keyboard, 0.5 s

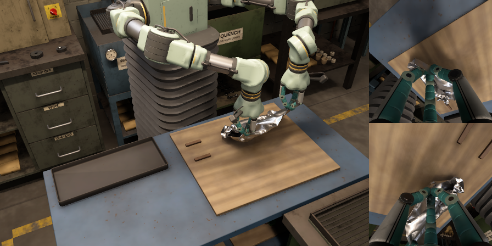R 176 815 923, -2 100 5, -34 -6 94, 0, tips 0 -7 148, 5 5 150, -5 4 147. L 349 798 1032, 0 100 -1, 39 -1 -92, 0, tips 0 8 148, 4 -5 148, -5 -4 149. Camera 921, -2 64 77, 100 4 0

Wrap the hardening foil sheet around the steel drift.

R> a8 r4 w10 k1 q1 z45 L> a4 r1 w4 z43
